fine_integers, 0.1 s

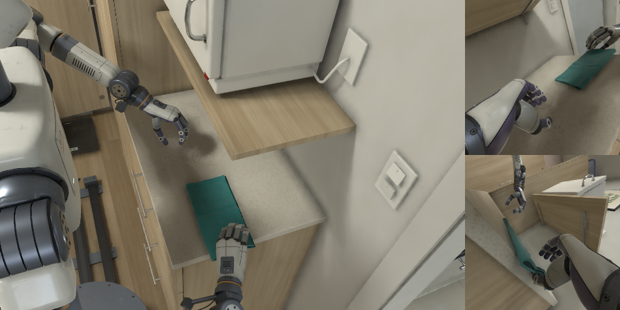R 473 -100 853, 58 62 -53, 2 64 77, 39, tips 15 19 124, 21 74 125, 4 74 125, -13 74 121, -27 77 109. L 410 269 897, 14 -34 -93, -86 42 -28, 36, tips 15 -21 125, 21 -72 126, 4 -72 125, -12 -73 122, -28 -74 109. Base. Camera 196 -584 1778, 31 61 -73, 93 -37 8
47330,-9993,85308,3670,23207,10743,3938,1506,1941,12446,2098,7370,12519,419,7389,12543,-1275,7418,12139,-2710,7661,10900,40998,26874,89697,15629,-25976,5644,3565,1498,-2135,12451,2111,-7193,12572,386,-7208,12537,-1234,-7273,12179,-2791,-7385,10910,0,0,0

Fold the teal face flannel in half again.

47359,-10013,85293,3672,23193,10757,3232,1506,2331,12446,2098,6986,12519,419,6899,12543,-1275,6927,12139,-2710,7170,10901,40992,26868,89693,15629,-25974,5643,3587,1494,-2147,12451,2109,-7205,12574,383,-7225,12542,-1297,-7232,12216,-2784,-7391,10907,0,19,-3
